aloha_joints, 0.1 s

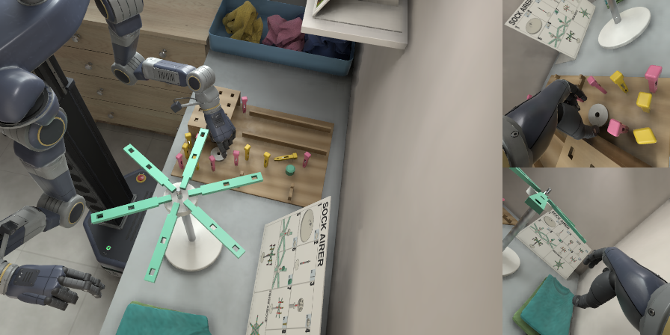R joints 105 18 -10 109 85 -108 -65, 255 -475 1047, 59 -2 -81, 79 21 57, 70, tips 15 4 125, 24 89 126, 6 89 125, -10 40 66, -21 39 60. L joints -35 -9 24 112 23 -72 -33, 373 90 840, 1 1 -100, -71 70 0, 40, tips 15 -9 125, 15 -84 126, 6 -44 74, -10 -40 66, -21 -39 59. Torso joints 628. Base. Camera 623 -575 1893, -10 50 -86, 97 25 3
[-0.618, -0.166, 0.418, 1.962, 0.397, -1.251, -0.580, 0.41, 0.015, -0.009, 0.125, 0.015, -0.084, 0.126, 0.006, -0.044, 0.074, -0.010, -0.040, 0.066, -0.021, -0.039, 0.059, 1.839, 0.311, -0.180, 1.901, 1.482, -1.887, -1.136, 0.73, 0.015, 0.004, 0.125, 0.024, 0.089, 0.126, 0.006, 0.089, 0.125, -0.010, 0.040, 0.066, -0.021, 0.039, 0.060, 0.628, 0.000, 0.000, 0.000]

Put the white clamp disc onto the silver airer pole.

[-0.619, -0.182, 0.409, 1.929, 0.402, -1.199, -0.590, 0.45, 0.015, -0.007, 0.125, 0.015, -0.086, 0.126, 0.006, -0.044, 0.074, -0.010, -0.040, 0.066, -0.021, -0.039, 0.060, 1.839, 0.311, -0.180, 1.901, 1.482, -1.887, -1.137, 0.74, 0.015, 0.004, 0.125, 0.024, 0.089, 0.126, 0.006, 0.089, 0.125, -0.010, 0.041, 0.066, -0.021, 0.039, 0.060, 0.628, 0.000, 0.000, 0.000]
